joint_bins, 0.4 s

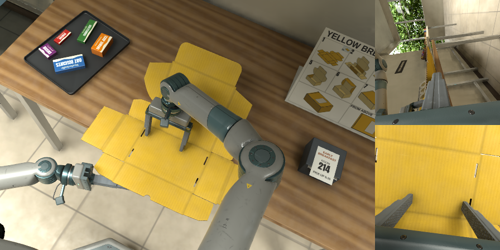R joints 88 9 -104 77 -78 80 -116, 596 18 799, -21 -1 -98, -3 100 0, 120. L joints 0 48 -42 120 125 -22 -3, 400 52 784, 30 -95 -7, -2 7 -100, 0. Torso joints 650. Base. Camera 165 -174 1861, 43 12 -89, 43 -90 9

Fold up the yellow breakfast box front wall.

128 128 128 128 128 128 128 239 171 147 75 142 104 168 166 0 128 128 128 128
